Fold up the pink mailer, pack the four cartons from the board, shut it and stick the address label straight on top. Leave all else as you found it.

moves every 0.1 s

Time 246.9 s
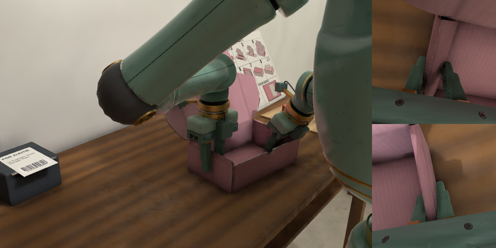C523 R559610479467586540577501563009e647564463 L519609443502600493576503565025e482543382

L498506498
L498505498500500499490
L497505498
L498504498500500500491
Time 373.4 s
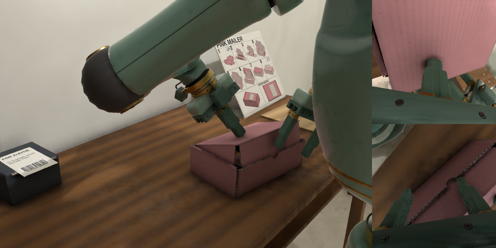C523 R562593442459591493413459472070e632532496 L536588446562578491568453556000e477538380

R524488519
R522484519
R520481518
R518478518
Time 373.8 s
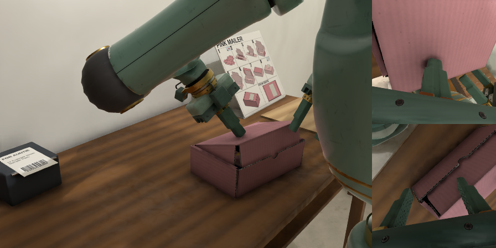C523 R571586450459591493413459472070e644525502 L536588446562578491568453556000e477538380

R518477518
R517477518
R517476518
R515478517
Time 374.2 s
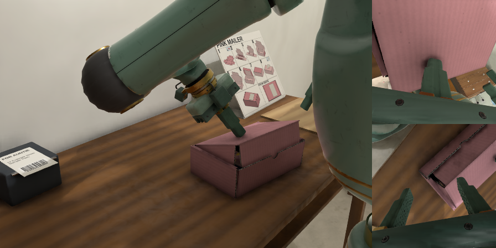C523 R579576458459591493413459472070e655515505 L536588446562578491568453556000e477538380

R510486511
hold
hold
hold
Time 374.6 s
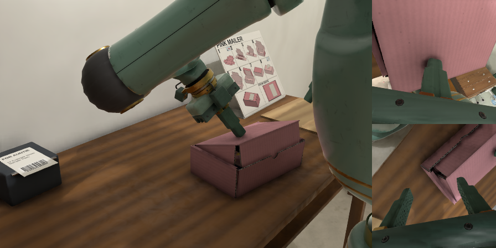C523 R580573460459591493413459472070e659511506 L536588446562578491568453556000e477538380

L500501498
L501503497499501500500
L502505495
L502506495
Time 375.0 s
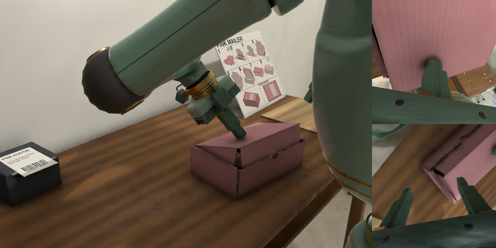C523 R580573460459591493413459472070e659511506 L536589445562578490568453556000e477538380

L502506495
L502505496
L501505496
L501506497
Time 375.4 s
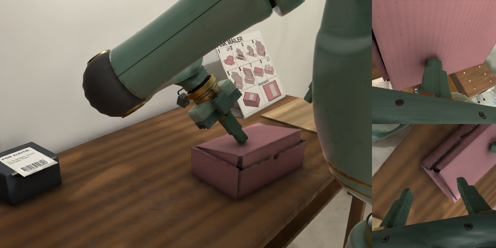C523 R580573460459591493413459472070e659511506 L537591444562578489568453556000e478539379

L501506498
L501506498
L501506498
L501507498
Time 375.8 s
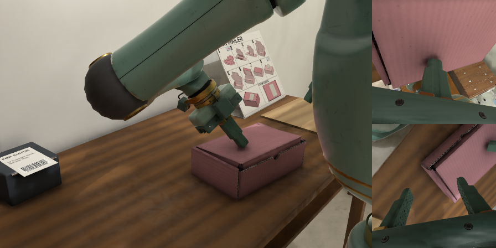C523 R580573460459591493413459472070e659511506 L537593444562578490568453556000e478540378

L501507498
L501506498
L500505499
L500505499
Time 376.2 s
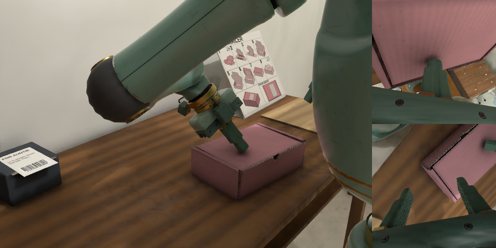C523 R580573460459591493413459472070e659511506 L537596443562578489568453556000e479541378

L500504499
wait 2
L500501499
L500500500
L500498499
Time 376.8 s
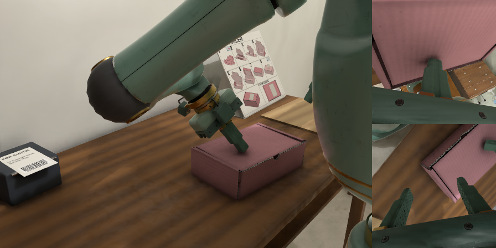C523 R580574460459591493413459472070e659511506 L537596443562578489568453556000e479541378

L500496499
L500495500
L500493501
L500492500
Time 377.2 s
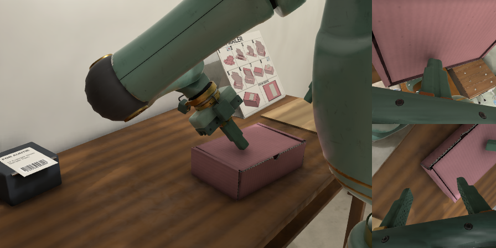C523 R580573460459591493413459472070e659511506 L537594443562578489568453556000e479540378

L500490500
L500488500
L501487500
L501492500
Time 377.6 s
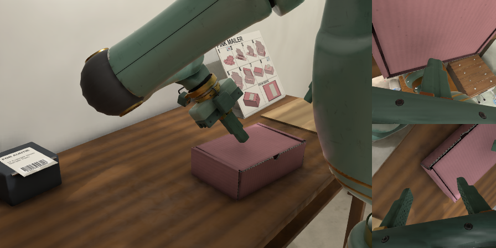C523 R580573460459591493413459472070e659511506 L537589443562578489569454556000e477538378

hold
hold
L488495494501503506500
L476490488503506513514
